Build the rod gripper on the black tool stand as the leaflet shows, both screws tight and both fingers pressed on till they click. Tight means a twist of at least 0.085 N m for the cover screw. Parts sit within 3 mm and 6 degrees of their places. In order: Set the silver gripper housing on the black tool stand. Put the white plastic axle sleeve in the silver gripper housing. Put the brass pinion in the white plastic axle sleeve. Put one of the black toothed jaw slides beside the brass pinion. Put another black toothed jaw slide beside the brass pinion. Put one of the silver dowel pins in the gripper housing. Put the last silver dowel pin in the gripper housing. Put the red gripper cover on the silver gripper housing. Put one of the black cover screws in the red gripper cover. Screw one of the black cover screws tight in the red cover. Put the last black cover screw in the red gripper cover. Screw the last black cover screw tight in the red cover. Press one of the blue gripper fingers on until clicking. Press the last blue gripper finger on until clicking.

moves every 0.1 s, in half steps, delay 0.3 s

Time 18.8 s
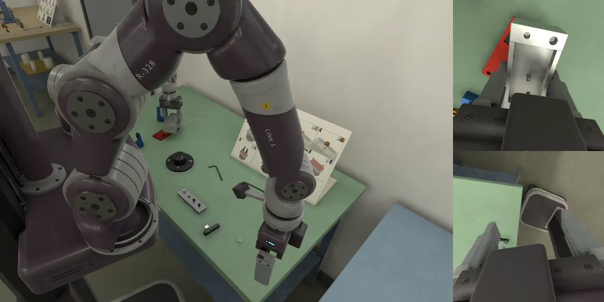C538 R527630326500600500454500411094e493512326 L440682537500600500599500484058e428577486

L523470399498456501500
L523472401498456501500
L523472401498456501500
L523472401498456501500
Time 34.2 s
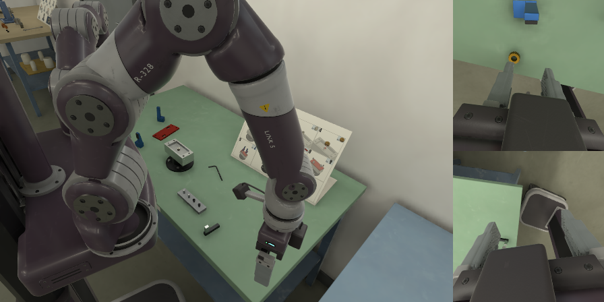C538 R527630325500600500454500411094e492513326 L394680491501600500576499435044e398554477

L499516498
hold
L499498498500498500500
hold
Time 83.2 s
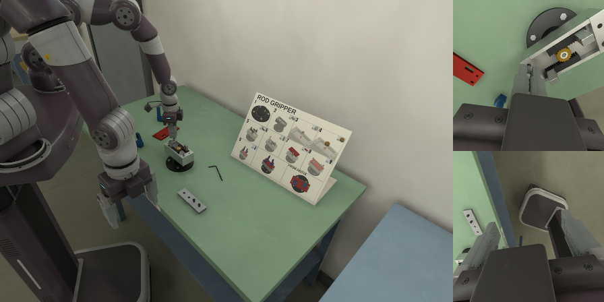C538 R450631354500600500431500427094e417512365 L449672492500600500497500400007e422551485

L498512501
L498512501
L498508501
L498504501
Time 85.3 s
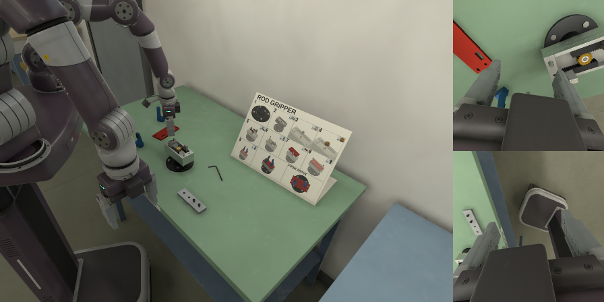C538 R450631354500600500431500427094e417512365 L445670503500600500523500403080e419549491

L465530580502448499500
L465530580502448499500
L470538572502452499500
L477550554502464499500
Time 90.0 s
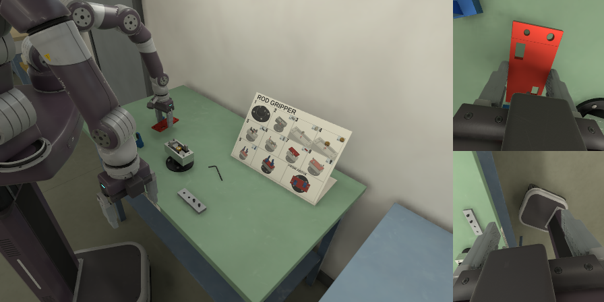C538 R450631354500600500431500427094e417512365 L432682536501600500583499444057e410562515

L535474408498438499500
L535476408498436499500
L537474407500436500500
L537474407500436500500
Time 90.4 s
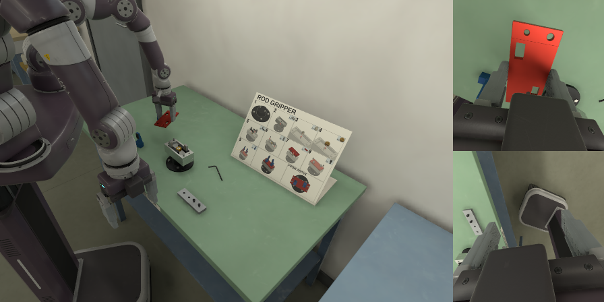C538 R450631354500600500431500427094e417512365 L437670522500600501597500474057e413550505

L537476405498436499500
L537476405498436499500
L537480412498438501500
L530502426498448501500
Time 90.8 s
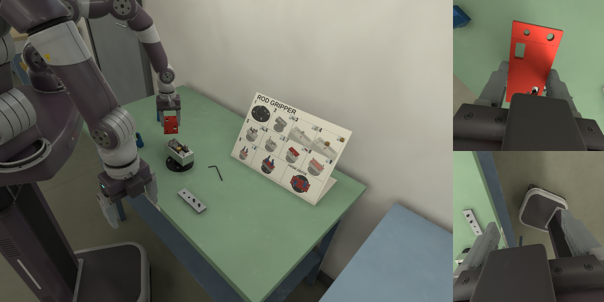C538 R450631354500600500431500427094e417512365 L446665502500600501598500522057e418545490

L522524442499460498500
L512530468499476498500
L503524489
L498512499
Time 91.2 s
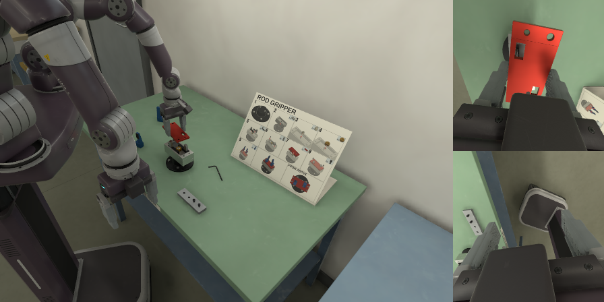C538 R450631354500600500431500427094e417512365 L454662484499600501579500562057e421544478

L496502501
hold
L498498501
hold
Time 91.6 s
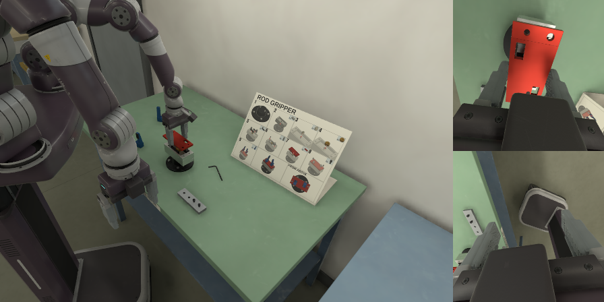C538 R450631354500600500431500427094e417512365 L456668479500600500572500570057e424549475

hold
L500500500
L501502498
L499504498
L498506501
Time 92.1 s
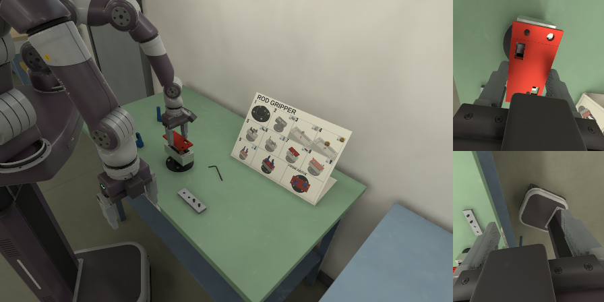C538 R450631354500600500431500427094e417512365 L456668479500600500572500570057e424549475

L498510501
L498512501
L498512501
L498512501
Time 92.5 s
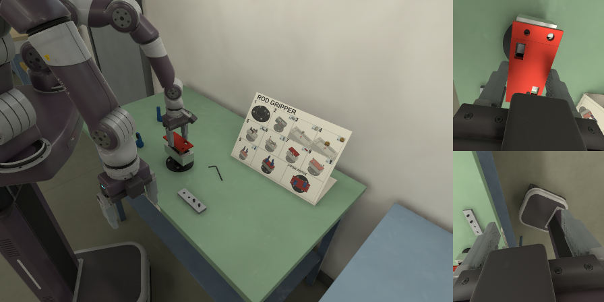C538 R450631354500600500431500427094e417512365 L456669479500600500572500570057e424550475

L498512501
L498512501
L498512501
L496512501
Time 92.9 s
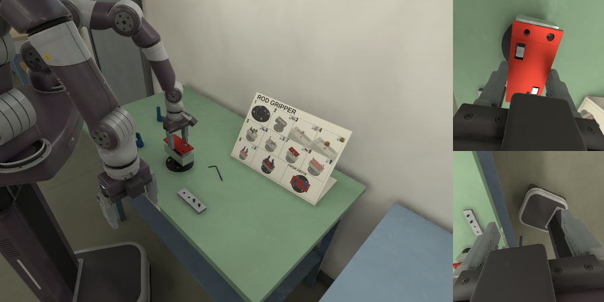C538 R450631354500600500431500427094e417512365 L456673479500600500572500570057e426553475

L496508501
L498504501
hold
hold
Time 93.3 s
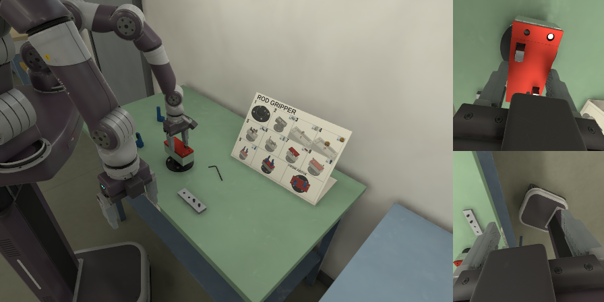C538 R450631354500600500431500427094e417512365 L456676479500600500572500570057e426556475

hold
hold
L498500501500500500510
hold
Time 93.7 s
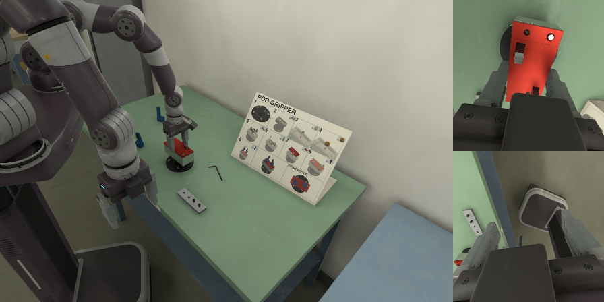C538 R450631354500600500431500427094e417512365 L456676479501600500572499570057e427556475

hold
hold
L498492501
L498478501
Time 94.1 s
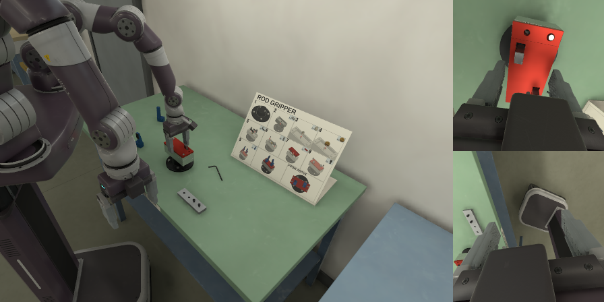C538 R450631354500600500431500427094e417512365 L456677479501600500572499570067e427557475

L501458496500502500460
L504436484500506500460
L512438460501512502460
L524464425499520502487
L532488402498526501500
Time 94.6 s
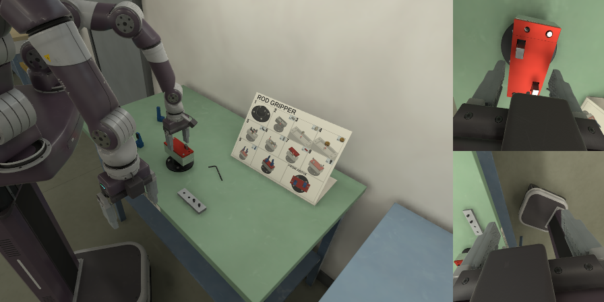C538 R450631354500600500431500427094e417512365 L456672479501600500572499569065e425553475

L536496395500528500500
L534498396500528500500
L534500396498528501500
L534502396498528501500
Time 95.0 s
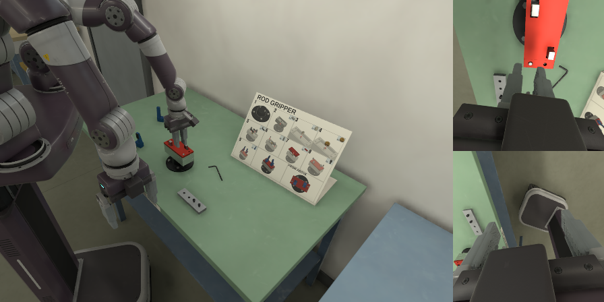C538 R450631354500600500431500427094e417512365 L460663467500600500579500561021e424548465

L534506396498530499500
L531524405498526499500
L525554423498522499500
L517578448498516499500
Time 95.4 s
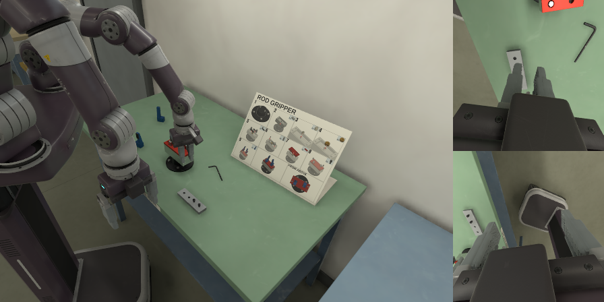C538 R450631354500600500431500427094e417512365 L470663441499600501591500541021e427553451

L508590475
L500580494
L496554501
L496528501
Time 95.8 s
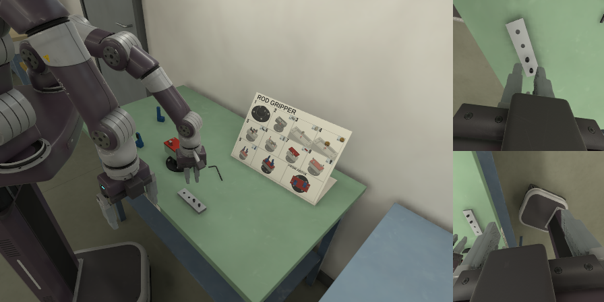C538 R450631354500600500431500427094e417512365 L476674425499600501597500525021e429569442

hold
hold
hold
hold
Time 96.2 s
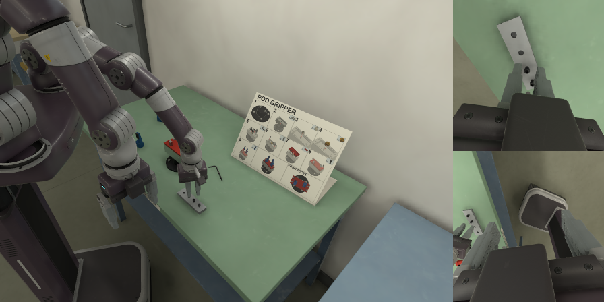C538 R450631354500600500431500427094e417512365 L476687424500600500597500524021e430580441

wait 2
L497498503
hold
L499498502
hold
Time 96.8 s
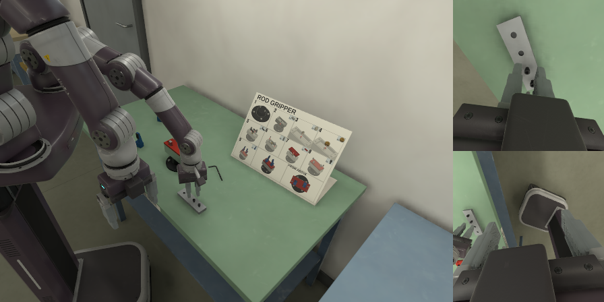C538 R450631354500600500431500427094e417512365 L476687424500600500597500524021e430580441

hold
L498510499
L499520498
L499522498
L498520501
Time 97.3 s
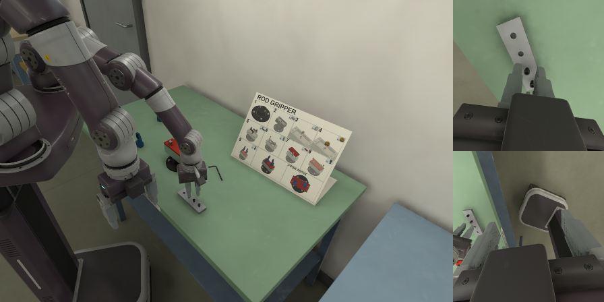C538 R450631354500600500431500427094e417512365 L476687424500600500597500524021e430580441

hold
hold
L498498501
L498500501500500500479
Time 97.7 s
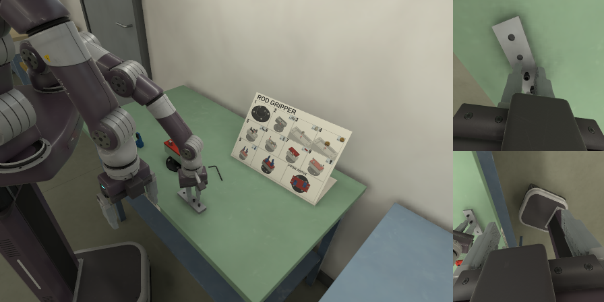C538 R450631354500600500431500427094e417512365 L477692423500600500597500524021e430586441

hold
hold
hold
hold
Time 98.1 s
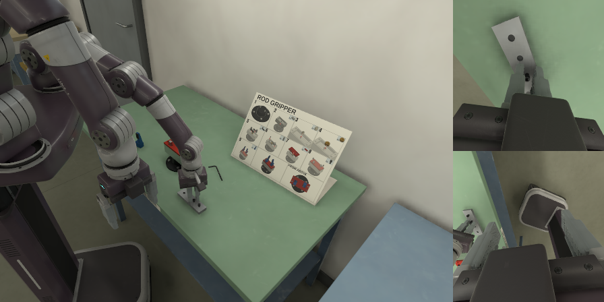C538 R450631354500600500431500427094e417512365 L477692423500600500597500524008e430586441

hold
L499486502
L497470505500502500500
L495450514500508500500
L495436526500516500500
L492438554501532502500
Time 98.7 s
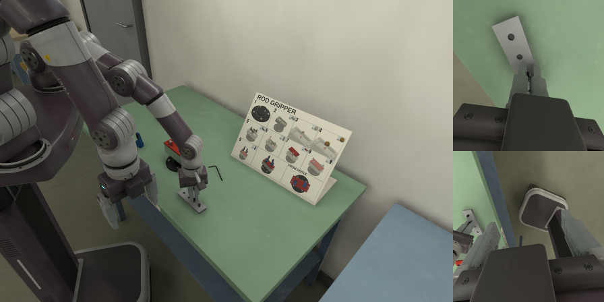C538 R450631354500600500431500427094e417512365 L477690423500600500597500524008e430585441

L486448580501546502500
L485456593501554502500
L485458593501556502500
L485460593501558502500
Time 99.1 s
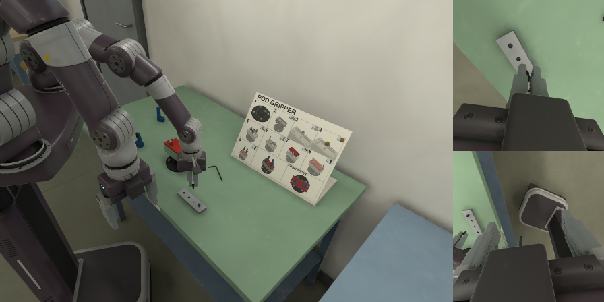C538 R450631354500600500431500427094e417512365 L476680429501600500599499511008e430572444

L484460595502558501500
L484460595502556499500
L485464593502556499500
L486488580502548501500
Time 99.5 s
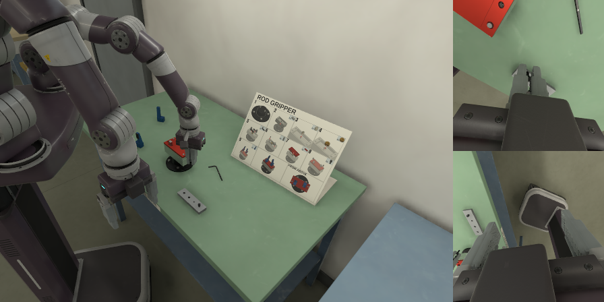C538 R450631354500600500431500427094e417512365 L473670452500600499593500464008e430559457

L490512563501536502500
L493524537501522502500
L497524513
L499514502
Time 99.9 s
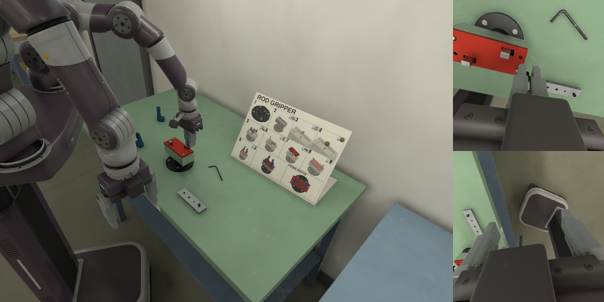C538 R450631354500600500431500427094e417512365 L470665470500600500574500432008e428552468

hold
hold
hold
L496502499
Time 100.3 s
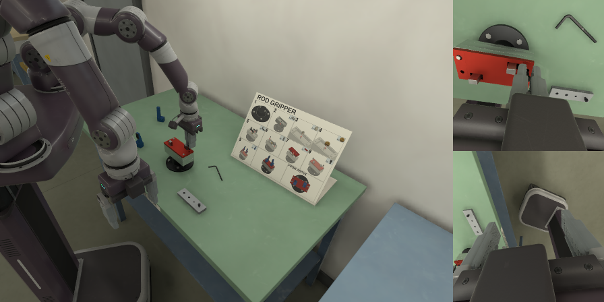C538 R450631354500600500431500427094e417512365 L470669473499600500569501428008e429556471

L496504499
L498506499
L498508501
L496510501
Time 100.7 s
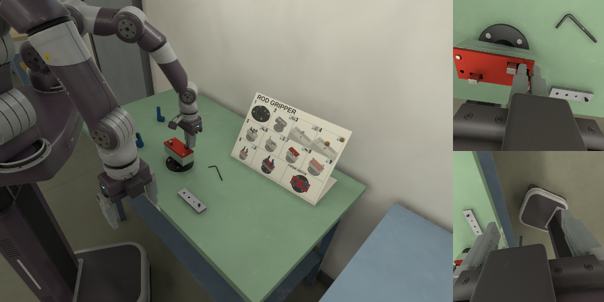C538 R450631354500600500431500427094e417512365 L469670473499600500569500428008e429556471

L496510501499500498500
L498506501
hold
hold
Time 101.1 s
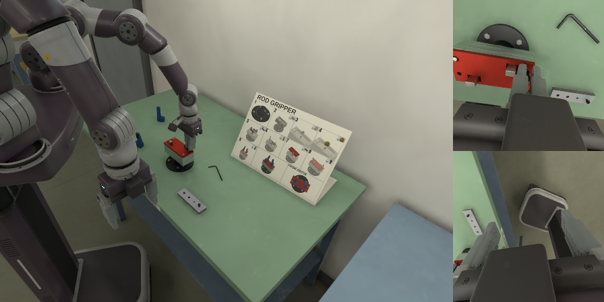C538 R450631354500600500431500427094e417512365 L469672473499600500569501428008e429558471

L498502501
L498506501
L499506502
L498502501500508500500
L499500498500548500500
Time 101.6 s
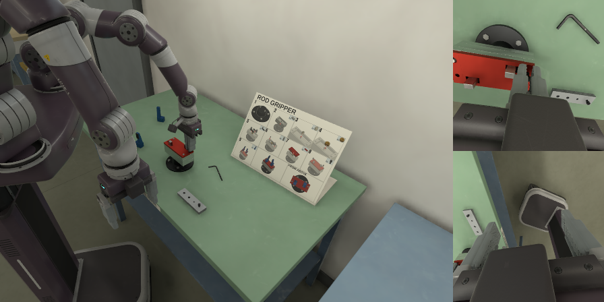C538 R450631354500600500431500427094e417512365 L469673473500600500569500428008e430559471

L500500494500592500500
L500500492500612500500
L500500492500616500500
L497500490500616500500
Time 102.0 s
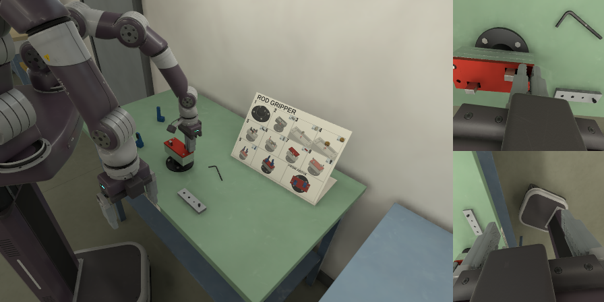C538 R450631354500600500431500427094e417512365 L470674472500600500557500418008e430560471

L495500491499616498500
L494500491498616499500
L492500492498616501500
L490500494500616500500
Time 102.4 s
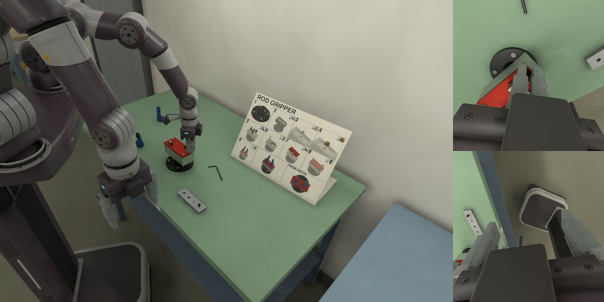C538 R450631354500600500431500427094e417512365 L470674471500600501474501403008e430560469

L489500497500614500500
L487500497500614500500
L487500499500600500510
L496498499500518500505
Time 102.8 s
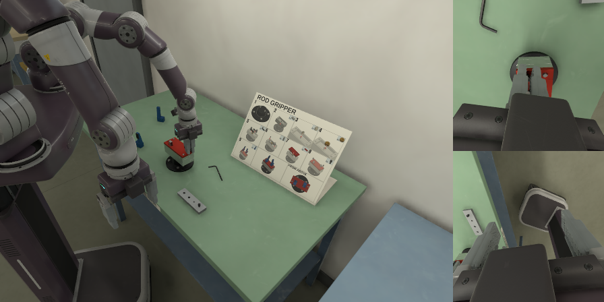C538 R450631354500600500431500427094e417512365 L469674469500600500409500459008e430559468

L504498499498430501500
L507498502498392501500
L507498504500384500500
L506498507500384500500
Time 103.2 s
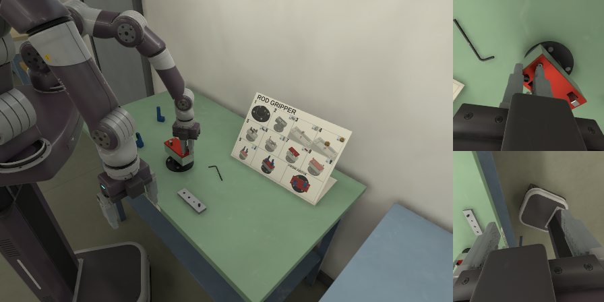C538 R450631354500600500431500427094e417512365 L467674469500600500401500514016e429558468

L504498507500382500500
L502498508501382502500
L502498508500384500500
L501498510500384500500
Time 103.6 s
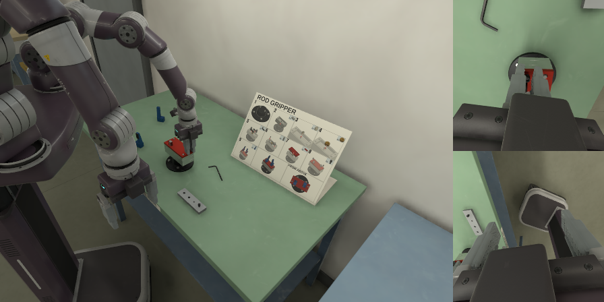C538 R450631354500600500431500427094e417512365 L469674469500600500424500435013e430559469

L499498511500384500500
L496498509500384500500
L494498508500398500500
L497498503500482500500
